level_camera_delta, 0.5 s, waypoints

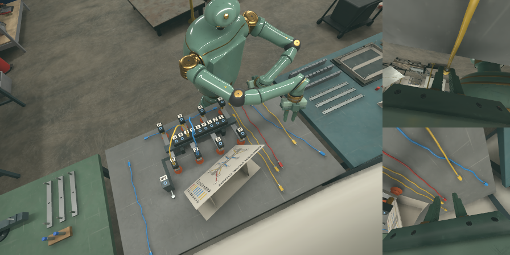R 416 917 526, -1 92 -39, 100 0 -2, 30. L 287 1053 927, -24 71 66, -94 0 -33, 15. Base. Camera 1087, -11 87 48, 99 13 0

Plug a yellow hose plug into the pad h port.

R514591490456459493500 L500500500500500500486 B500500500
